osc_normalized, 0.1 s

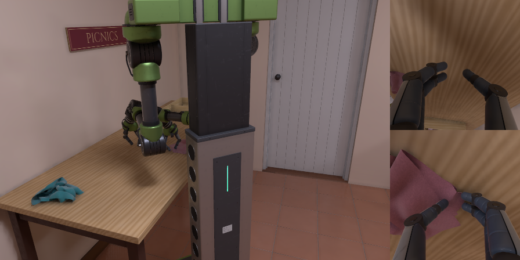R 506 -8 23, 5 -4 -100, 12 99 -4, 24, tips 0 -21 146, 12 20 147, -12 20 146. L 482 217 106, 14 -17 -98, 63 77 -5, 28, tips 0 23 145, 12 -22 147, -12 -22 147. Base. Camera -1060 515 726, 86 -37 -34, -41 -91 -3

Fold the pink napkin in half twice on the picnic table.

[0.002, 0.000, -0.003, -0.003, 0.003, -0.008, 0.62, 0.000, 0.000, 0.000, 0.000, 0.000, 0.000, 0.000, 0.000, 0.000, 0.000, 0.000, 0.000, 0.000, 0.000, 0.000, 0.54, 0.000, 0.000, 0.000, 0.000, 0.000, 0.000, 0.000, 0.000, 0.000, 0.000, 0.000, 0.000]
